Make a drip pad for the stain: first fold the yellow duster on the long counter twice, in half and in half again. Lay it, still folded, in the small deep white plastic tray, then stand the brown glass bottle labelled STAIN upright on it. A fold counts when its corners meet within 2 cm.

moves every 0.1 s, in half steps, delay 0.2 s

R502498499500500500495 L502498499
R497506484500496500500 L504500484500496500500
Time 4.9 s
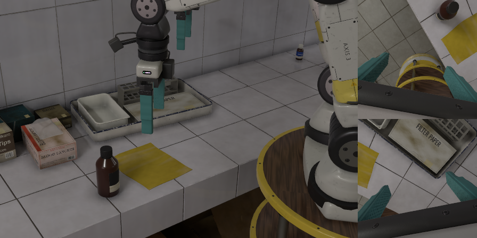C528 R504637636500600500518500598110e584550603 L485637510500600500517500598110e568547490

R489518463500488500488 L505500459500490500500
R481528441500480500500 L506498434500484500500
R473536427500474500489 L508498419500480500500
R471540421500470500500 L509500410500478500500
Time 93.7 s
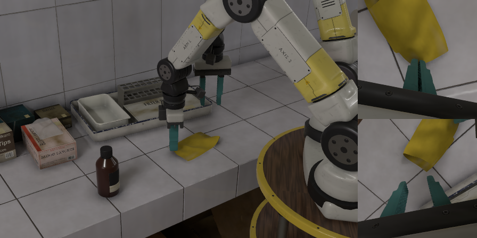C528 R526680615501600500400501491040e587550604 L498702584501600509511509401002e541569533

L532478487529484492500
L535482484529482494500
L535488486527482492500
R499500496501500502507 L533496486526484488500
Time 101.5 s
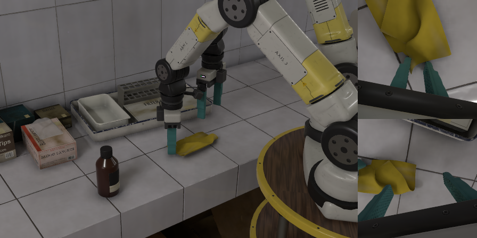C528 R525686614500600499550501587100e579550596 L495706587501600501506501400027e539575541

L499466484503490497513
L498474478510482493500
L497482476516476489510
L496486472518472489500
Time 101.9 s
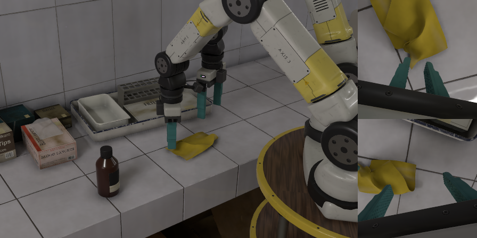C528 R525686614500600499550501587100e579550596 L495699585502600503511502401040e539571535

L497488470518470489510
L497488468518470489500
L495488468518472489510
L497490468518472489500
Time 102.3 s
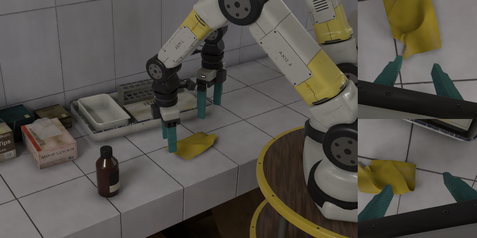C528 R525686614500600499550501587100e579550596 L494696578509598518536514408059e536569523

L497494468517472487507
L500498471518472482500
R499498496500500500504 L501502475517474479506
R486498479500496500500 L504506478516476477500e471522458
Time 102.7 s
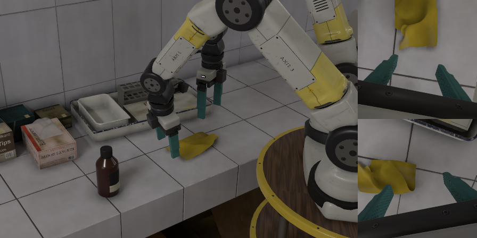C528 R525686614500600499550501587100e579550596 L493695572512594531554520418076e532569510

R469500459502494499508 L504508478514478477507
R462500447502492499500 L504510478514478477500
R459498445500492500500 L502510479516476477507
R466498454500492500500 L504510476516476477500
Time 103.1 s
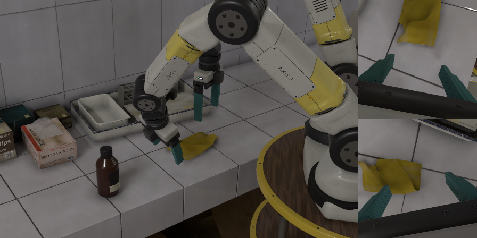C528 R519686607500600500546500589108e575551593 L493697567522586546573517434089e527573500

R474498466501494502500 L504508478515478479506
R488498481 L502510479515478479500
L503508480514478477505
L503508480513478480500
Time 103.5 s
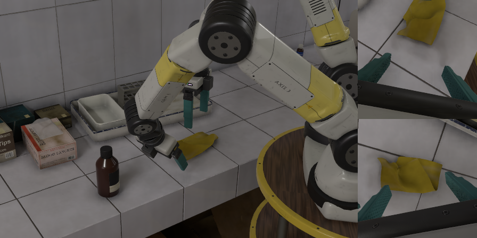C528 R513686600500600501543500590108e572552590 L493699563526577558584511448102e522580489

R500500500 L502506485511482482500
L501506487509486487500
L501504489508490491500
L503502495505494494500
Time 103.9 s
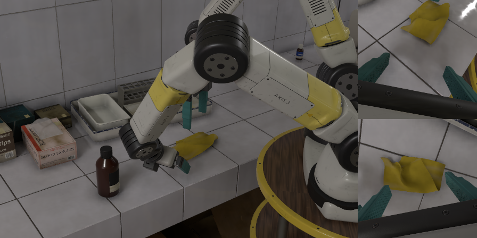C528 R513686599500600500543500590108e571552590 L493701559527567569592502462107e519585481

hold
hold
L502498499
R502500499500500500490
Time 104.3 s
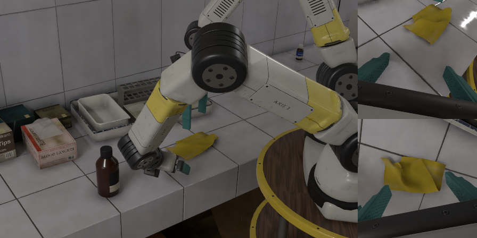C528 R513686599500600500543500590108e571552590 L493701558526565572594500466107e519586480

R499504502500510500500
R493508504501520498473
R489512505501528498500
R487516506502532499460
R488518508502534499480
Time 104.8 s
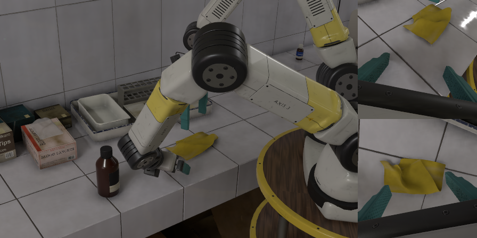C528 R511687600501600501552499586093e568554589 L493701558526565572594500465107e519586480

R486518508501536498479
R485518506501538498500
R487518506502536499483
R491518507502536499500
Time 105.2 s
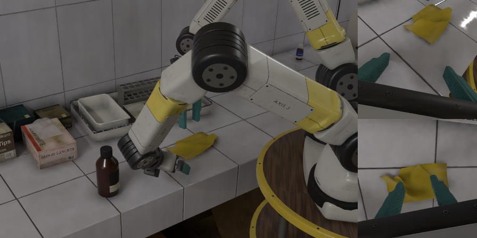C528 R508692602503600501573497569043e561557587 L493701558526565572594500465107e519586480

R491520505502534499500
R493536504502520499500
R495548504500508500500
R497546503500502500500
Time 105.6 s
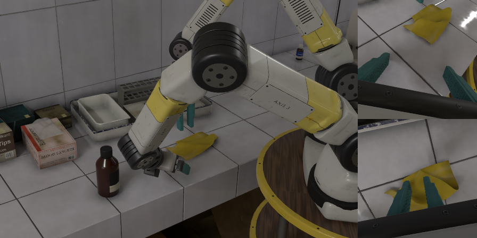C528 R505697603504600502588495548026e555561585 L493701558526565572594500465107e519586480

R500534500501500502497
R502518499501500502497
hold
hold
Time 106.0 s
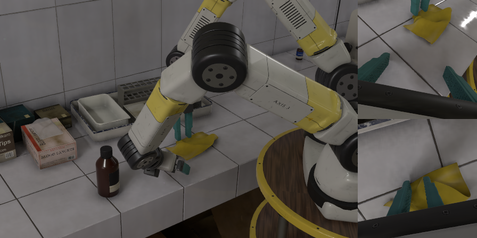C528 R504706603504600502589495546026e550565586 L493701558526565572594500465107e519586480

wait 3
R502500499
R502504499
R502508499
R502506501
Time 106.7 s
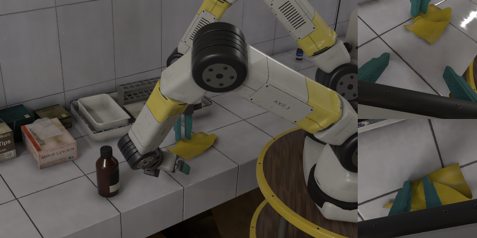C528 R504706603504600502589495546023e549566586 L493701558526565572594500465107e519586480

R504506501
hold
R504506501500500500509
R509506504500498500500
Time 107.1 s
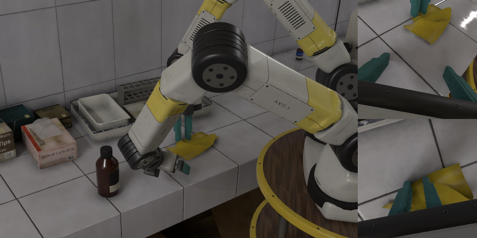C528 R504707603504600502589496546023e549566586 L493701558526565572594500465107e519586480

R512504507500498500519
R515504508500498500500
R514504506500496500521
R514506506500496500500
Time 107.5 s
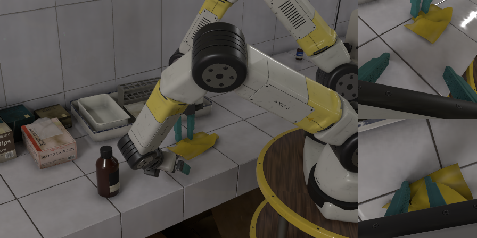C528 R506707604503600501588497547042e551565588 L493701558526565572594500465107e519586480

R512506507500496500508
R514504506
R509506504502498499500
hold
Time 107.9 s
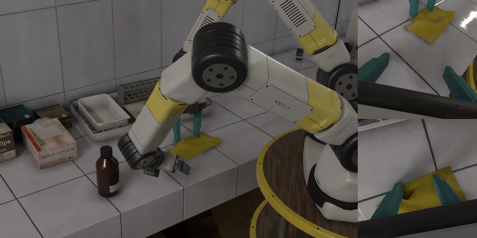C528 R508707605502600500587498549060e552564590 L493701558526565572594500465107e519586480

R507504502
hold
hold
hold
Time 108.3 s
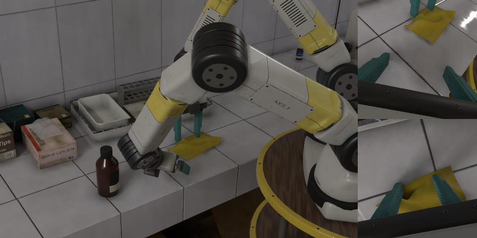C528 R508707605501600501587498550060e552564590 L493701558526565572594500465107e519586480

hold
R506506500501500498508
R507506504501496498500
R510506507501494498516
R512506507501494498500
R510506507501494498507
R512506507501494498500
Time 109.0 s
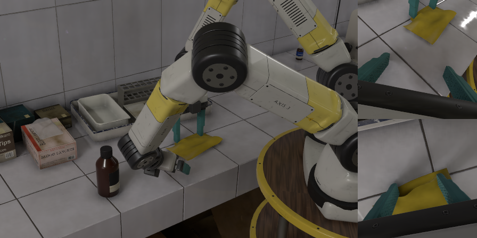C528 R509707606502600501585498553076e553564591 L493701558526565572594500465107e519586480

R510506507502494499506
R512506507
R510506505501496498500
hold
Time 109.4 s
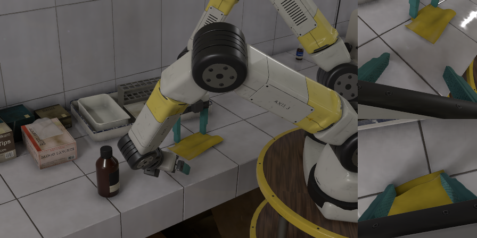C528 R510707608501600501583499556089e554563592 L493701558526565572594500465107e519586480

hold
R507506502
hold
R502498499500500500500
R502488501501500498500
R504476501503498497505
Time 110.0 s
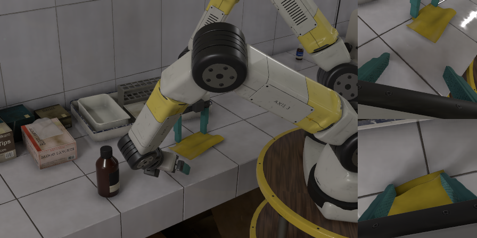C528 R511707608501600500582499557089e554563593 L493701558526565572594500465107e519586480

R504460491502494499500
R503450480500490500515
R501446468500486500500
R501446460500482500506
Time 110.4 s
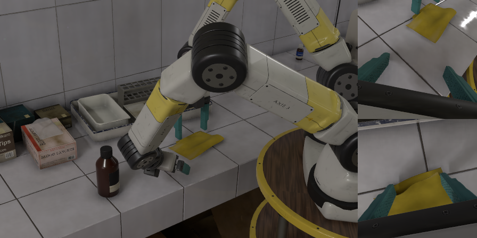C528 R511700607502600501581498559104e559559590 L493701558526565572594500465107e519586480

R502454462500482500500
R502464470500486500500
R501480483498492501500
hold
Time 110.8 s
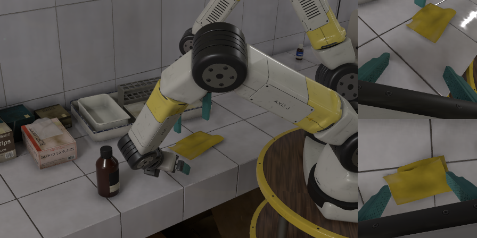C528 R511690599501600501573498569110e567554587 L493701558526565572594500465107e519586480

R502500501
hold
R501500498500500500471
R493510483502498499500
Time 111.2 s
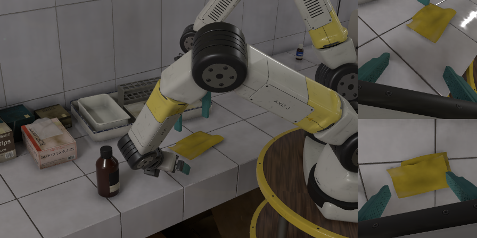C528 R511688598501600501571499571110e567554587 L493701558526565572594500465107e519586480

R480524466502494499460
R472536452502492499460
R470542448502492499460
R478546460502494499463
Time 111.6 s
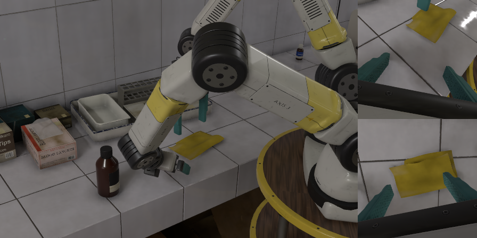C528 R508692593502600502569498572078e561557583 L493701558526565572594500466107e519586480

R487548477
R497542488
R499532496
R502518499
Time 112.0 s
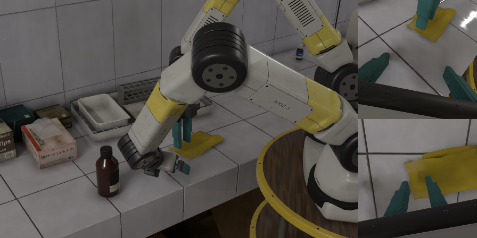C528 R503703585503600503566496575033e552563579 L493701558526565572594500465107e519586480

hold
R502498501
hold
hold
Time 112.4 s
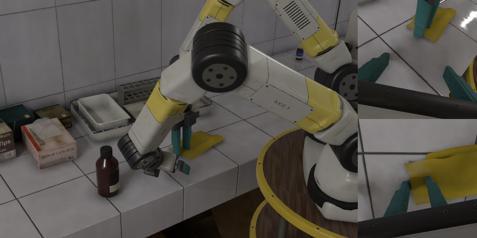C528 R503706585502600503566496575033e550564579 L493701558526565572594500465107e519586480

R502500499
R500504500
R501504502
R502504501
R502504499
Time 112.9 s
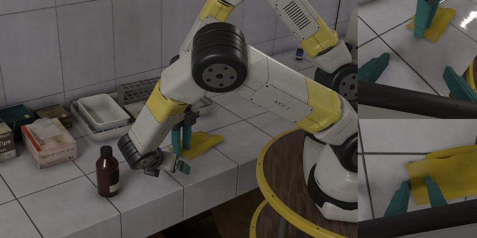C528 R503707585502600503566496575033e550565579 L493701558526565572594500465107e519586480

R502504499
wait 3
R502506501
hold
R502504501500500500494
R505504503
R506504505499500498489
R508504506
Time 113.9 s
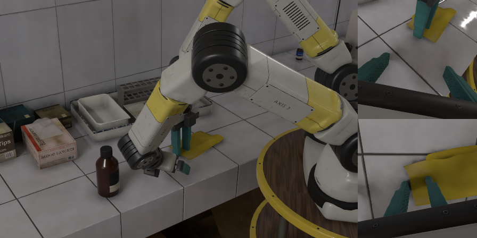C528 R503707585502600503566496575033e550565579 L493701558526565572594500465107e519586480

R506504505500500500493
R507504504
R507506504501500498495
R508506506
